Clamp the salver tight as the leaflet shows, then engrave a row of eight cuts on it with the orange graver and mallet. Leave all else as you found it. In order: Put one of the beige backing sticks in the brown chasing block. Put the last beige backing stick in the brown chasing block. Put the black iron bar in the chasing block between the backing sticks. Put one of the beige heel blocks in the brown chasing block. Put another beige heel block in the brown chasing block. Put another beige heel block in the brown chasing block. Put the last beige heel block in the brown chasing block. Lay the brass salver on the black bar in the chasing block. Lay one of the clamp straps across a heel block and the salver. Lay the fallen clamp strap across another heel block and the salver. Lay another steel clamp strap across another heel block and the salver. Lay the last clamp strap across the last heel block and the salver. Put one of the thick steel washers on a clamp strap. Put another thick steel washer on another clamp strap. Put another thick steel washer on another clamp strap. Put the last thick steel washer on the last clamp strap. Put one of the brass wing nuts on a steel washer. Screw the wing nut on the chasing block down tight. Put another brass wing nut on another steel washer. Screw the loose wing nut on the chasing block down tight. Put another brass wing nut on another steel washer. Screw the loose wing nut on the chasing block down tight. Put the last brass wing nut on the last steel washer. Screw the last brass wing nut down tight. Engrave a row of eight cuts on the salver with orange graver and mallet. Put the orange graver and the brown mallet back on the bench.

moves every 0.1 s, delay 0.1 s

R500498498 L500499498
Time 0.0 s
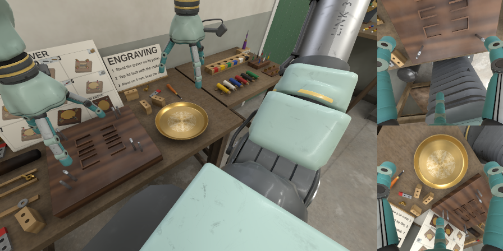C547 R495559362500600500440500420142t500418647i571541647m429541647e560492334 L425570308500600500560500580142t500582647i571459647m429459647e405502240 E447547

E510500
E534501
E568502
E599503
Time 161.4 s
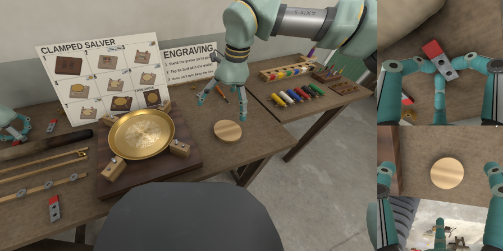C549 R527583347500600500600500501142t500418647i571540647m429541647e588524312 L333621340500600500408500461023t500528633i512492633m487492633e362556275 E500549

L501480499i495503499
L501471498t500502501i498502498m503502499
L501461498t500496498i495503495m508504496
L502458498t500492497i492505493m511506493
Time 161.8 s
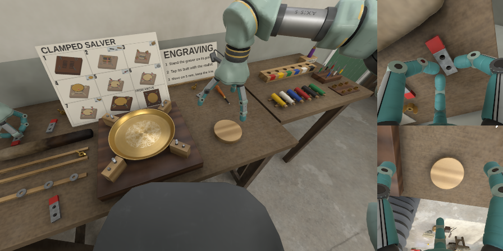C549 R527583347500600500600500501142t500418647i571540647m429541647e589524312 L334615340500600500408500461021t500532634i508495632m487492632e362552274 E500549

L502461499t500498499i497502501m503502501
L501471499i499500504m501501503
L501482499i499500503m502500503
Lm504501501
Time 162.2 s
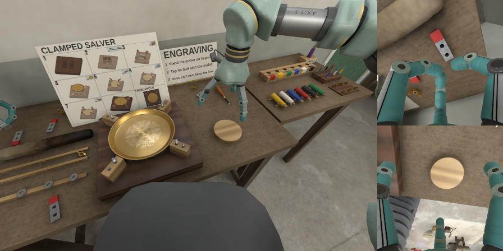C549 R527583347500600500600500501142t500418647i571540647m429541647e588524312 L334603340500600500408500461013t500528632i505498632m491496633e362548274 E500549

Lm505502500
Lt500502501i498500500
Lt500501501i495502497m505502496
L502498499t500501500i498500499m503502498
Lt500499499
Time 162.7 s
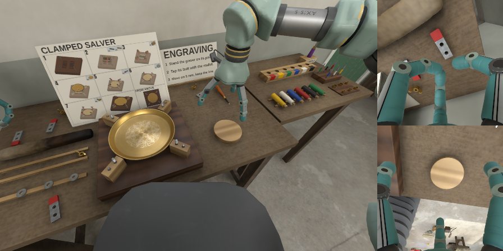C549 R527583347500600500600500501142t500418647i571540647m429541647e588524312 L334602339500600500408500461012t500530633i505499633m493497634e362547274 E500549

Lt500499500m503501499
Lt500499500
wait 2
Lt500503502i496500498m505502497
Lt500499500i492502494m509504493
L501503499i493502495m507503494
L500511499t500498499i503496498m497497497
L500521498500501501500t500500499i515488501m485489500
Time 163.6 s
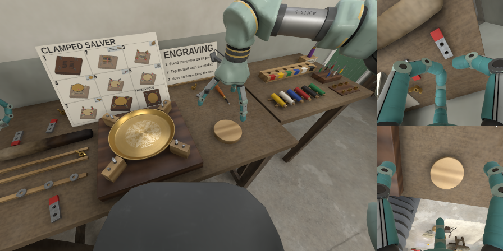C549 R527583347500600500600500501142t500418647i571540647m429541647e588524312 L334603340500600500408500461010t500528633i505500632m494499632e362548275 E500549

L499529498t500501500i518486501m481487500
L499532498i517489501m484490501
L500532499500501500500
L500529499
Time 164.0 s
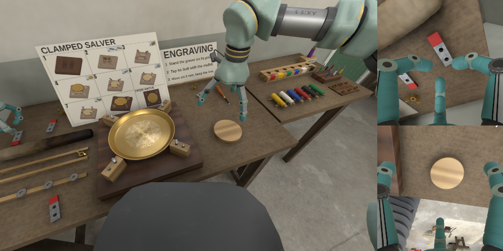C549 R527583347500600500600500501142t500418647i571540647m429541647e588524312 L333613339499600500408499462039t500529633i523487632m477487632e362553275 E500549

L501523499
L501516498
L501508498
hold
